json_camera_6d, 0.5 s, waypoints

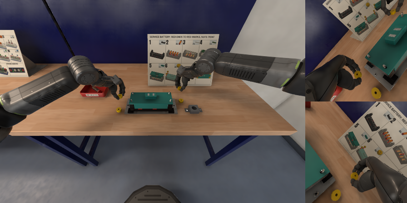R 158 -79 583, 0 70 71, -33 -67 66, 17, tips 16 32 124, 24 64 125, 6 64 125, -9 40 61, -21 40 56. L -175 -31 536, 0 70 72, -32 68 -66, 17, tips 15 -31 125, 24 -64 125, 6 -64 125, -10 -40 60, -21 -39 55. Base. Head 0 36. Camera 412, 0 -70 -71
{"right": {"position": [0.158, -0.079, 0.583], "rotation": [-0.943, 0.236, -0.235, -0.333, -0.672, 0.661], "gripper": 0.017, "thumb": [0.016, 0.032, 0.124], "index": [0.024, 0.064, 0.125], "middle": [0.006, 0.064, 0.125], "ring": [-0.009, 0.040, 0.061], "little": [-0.021, 0.040, 0.056]}, "left": {"position": [-0.175, -0.031, 0.536], "rotation": [0.947, 0.228, -0.225, -0.320, 0.678, -0.662], "gripper": 0.017, "thumb": [0.015, -0.031, 0.125], "index": [0.024, -0.064, 0.125], "middle": [0.006, -0.064, 0.125], "ring": [-0.010, -0.040, 0.060], "little": [-0.021, -0.039, 0.055]}, "base": [0.000, 0.000, 0.000], "head": [0.002, 0.621]}

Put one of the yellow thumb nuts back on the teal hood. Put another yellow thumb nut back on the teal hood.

{"right": {"position": [0.158, -0.087, 0.576], "rotation": [-0.888, 0.327, -0.325, -0.460, -0.630, 0.625], "gripper": 0.002, "thumb": [0.017, 0.051, 0.117], "index": [0.022, 0.055, 0.122], "middle": [0.006, 0.055, 0.121], "ring": [-0.009, 0.040, 0.058], "little": [-0.021, 0.041, 0.053]}, "left": {"position": [-0.175, -0.038, 0.529], "rotation": [0.983, 0.131, -0.131, -0.185, 0.701, -0.689], "gripper": 0.002, "thumb": [0.018, -0.051, 0.119], "index": [0.022, -0.054, 0.122], "middle": [0.005, -0.055, 0.121], "ring": [-0.010, -0.042, 0.056], "little": [-0.021, -0.040, 0.052]}, "base": [0.000, 0.000, 0.000], "head": [0.002, 0.621]}
